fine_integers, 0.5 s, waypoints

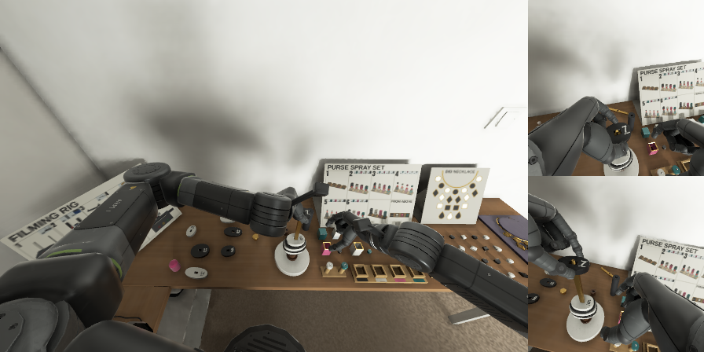R 400 -102 1001, -6 46 -89, 99 12 0, 43, tips 15 7 125, 15 86 125, 7 44 74, -10 40 66, -22 39 59. L 411 -4 1066, 20 -49 -85, -92 -39 0, 22, tips 16 -21 125, 15 -71 125, 6 -45 63, -10 -43 56, -22 -42 51. Base. Head 15 42. Camera 73 21 1494, 72 20 -66, 26 -97 0
40002,-10200,100085,-18162,-20580,-4503,4348,1514,657,12459,1481,8624,12547,653,4386,7390,-992,4006,6578,-2154,3911,5921,41068,-441,106638,22965,-15270,6577,2212,1578,-2106,12451,1486,-7123,12519,648,-4513,6252,-995,-4283,5603,-2163,-4156,5117,0,0,0,2640,7243

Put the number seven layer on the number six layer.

39998,-10200,100085,-18168,-20591,-4501,4345,1571,680,12458,1461,8651,12541,654,4387,7402,-993,4006,6591,-2133,3913,5926,41067,-671,98427,22961,-15269,6584,692,1634,-3008,12315,1565,-6269,12417,651,-4516,6244,-1008,-4309,5577,-2113,-4131,5144,8,19,-6,2662,7244
